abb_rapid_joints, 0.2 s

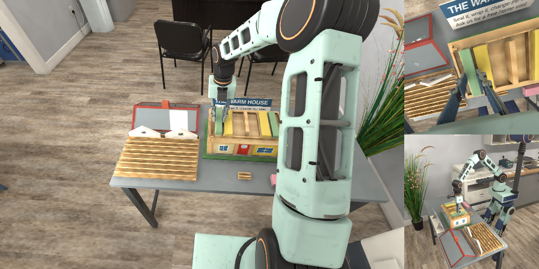R joints 3 42 21 91 -18 51 24, 564 111 147, 0 -1 -100, 1 -100 1, 27. Torso joints 404. Base. Camera -4 141 729, 63 5 -78, 7 -100 0
MoveAbsJ [2.7,41.5,21.0,90.9,-18.3,50.9,24.2], vmax, fine, tool0;
g_MoveTo 27.5;
Set_torso [404.4];
Set_base [0.0,0.0,0.0];

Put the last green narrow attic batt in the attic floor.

g_MoveTo 42.5;
Set_base [-0.1,0.1,0.0];
